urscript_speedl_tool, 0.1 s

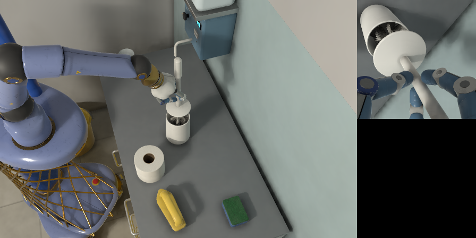R -1 905 706, 44 86 25, 76 -51 41, 13, tips 0 -13 145, 13 8 146, -13 8 146. Camera 1161, 0 83 56, 100 0 0

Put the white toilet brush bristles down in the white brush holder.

speedl(in_tool([0.004, -0.053, 0.094, -0.07, 0.04, 0.01]), a=5)
rq_move(255)
set_thumb([0.000, 0.000, 0.000])
set_index([0.000, 0.000, 0.000])
set_middle([0.000, 0.000, 0.000])
